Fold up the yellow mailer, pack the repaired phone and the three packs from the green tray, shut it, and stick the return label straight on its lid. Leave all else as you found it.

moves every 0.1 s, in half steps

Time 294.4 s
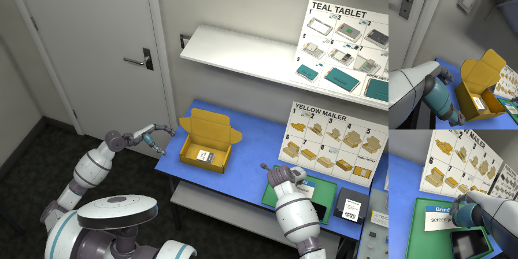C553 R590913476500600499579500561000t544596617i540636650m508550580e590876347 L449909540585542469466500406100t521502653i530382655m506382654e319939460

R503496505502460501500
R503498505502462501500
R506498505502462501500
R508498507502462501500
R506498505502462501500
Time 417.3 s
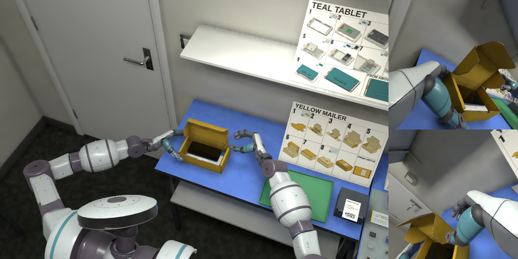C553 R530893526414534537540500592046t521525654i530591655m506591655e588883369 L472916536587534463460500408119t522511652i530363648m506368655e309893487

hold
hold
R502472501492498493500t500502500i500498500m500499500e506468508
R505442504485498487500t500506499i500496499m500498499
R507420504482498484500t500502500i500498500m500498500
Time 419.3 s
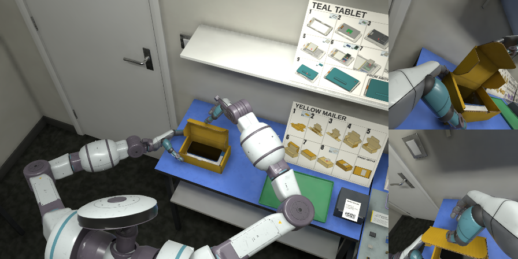C553 R502869544433574507538526589040t521528653i530588655m506589654e577856416 L472916536587534463460501408119t522511652i530363648m506368655e309893487

hold
R501500498
hold
R500502497
R498506493
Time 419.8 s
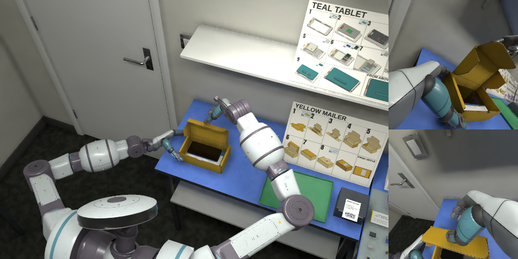C553 R502869544433574507538526589040t521528653i530588655m506589654e577856416 L472916536587534463460500408119t522511652i530363648m506368655e309893487

R496510489
R495512488
R493512486e506496490
R492512482
R492512479
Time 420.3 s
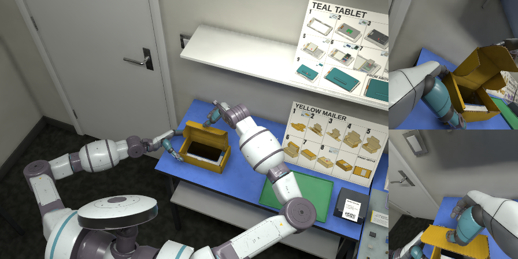C553 R500872540433574507538526589040t522528653i530588655m506589654e578856413 L472916536587534463461501408119t521511652i530363648m506368655e309894487

R492514479 L502500501
R492516479t499499500
R493518481
R493520483
R493524486
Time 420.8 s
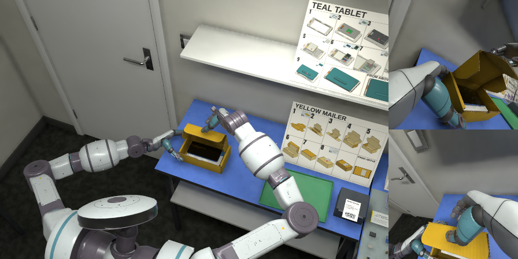C553 R498876535433574507538526589040t522528653i530588655m506589654e580858410 L472916536587534463460501408119t521511652i530363648m506368655e309894487

R495522488503500497500t498499500
R496520486511500494500 Lt500486502i500516505m500519501
R496518486518500492500
R495520485521500492500t497500500
R495518490517500493500
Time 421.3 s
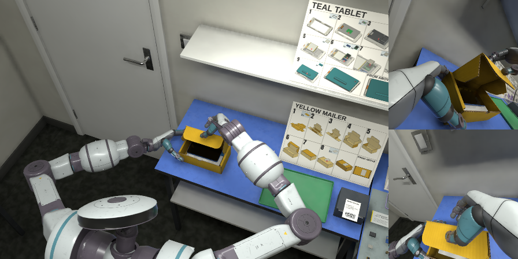C553 R497880532437576516539513591041t523526653i530588655m506589654e582861405 L472916536587534463460501408119t521511652i530363648m506368655e309894487

R497514495
Rt496501499
Rt496502499
hold
R502502501t496502500
R502496501
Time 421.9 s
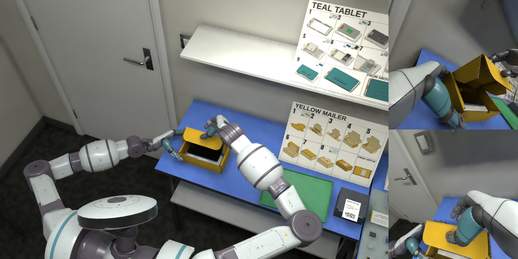C553 R497881532437576517539511591041t522527653i530588655m506589654e583862403 L472916536587534463460501408119t521511652i530363648m506368655e309894487

R500488503t495502500
R502482504e497486503
R502480507
R505478510
R505482510t499501500
